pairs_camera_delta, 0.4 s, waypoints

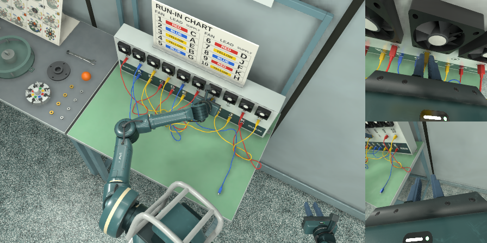R 495 327 1401, -2 -54 84, 100 3 4, 24. L 129 -92 1641, 29 -25 92, 89 43 -16, 11. Base. Camera 1593, 4 -43 -90

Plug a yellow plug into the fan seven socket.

R: position x=+0 y=+0 z=+0 grip=+1 | L: position x=+1 y=+0 z=+0 rotation rx=+0.6 ry=+0.8 rz=+0.2 grip=+14 | base forward=+0 left=+0 turn_left=+0.0
